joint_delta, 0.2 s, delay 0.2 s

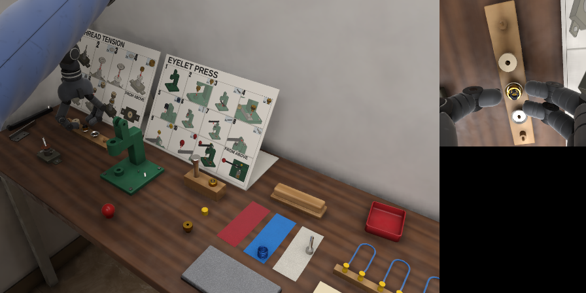R joints 109 -16 -121 81 -57 24 -160, 690 324 40, -2 -1 -100, 98 -20 -2, 29, tips 0 -27 158, 15 25 160, -15 25 160. Torso joints 633. Base. Camera 103 -750 763, 63 51 -58, 63 -78 0

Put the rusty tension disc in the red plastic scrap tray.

R511502507500495514498501t500500500i500500500m500500500 B500500500
